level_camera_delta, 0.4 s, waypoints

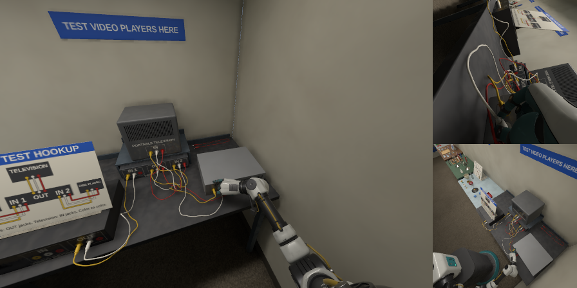R 32 643 506, -32 77 56, -95 -27 -16, 0, tips 18 39 124, 22 60 125, 5 40 64, -10 38 59, -30 97 106. Base. Head -21 32. Camera 688, 0 56 83, 100 -1 0

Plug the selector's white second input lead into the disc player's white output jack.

R499501504504500498500t502516494i498485494m500500500r500500501l502500500
